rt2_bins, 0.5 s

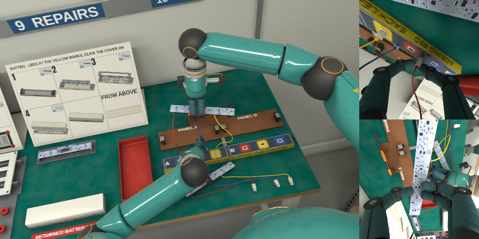R 536 93 206, 1 4 -100, -99 12 0, 12, tips 0 -19 130, 12 11 129, -12 10 131. L 498 140 49, 71 0 -70, -36 86 -36, 26, tips 0 8 143, 12 -14 142, -12 -57 147. Base. Camera -82 176 910, 65 -3 -76, -17 -98 -10

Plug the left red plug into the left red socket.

0 128 129 129 132 126 128 254 128 128 128 128 128 128 128 128 128 110 128 137 128 128 124 174 128 140 130 128 119 131 128 130 128 128 128 128
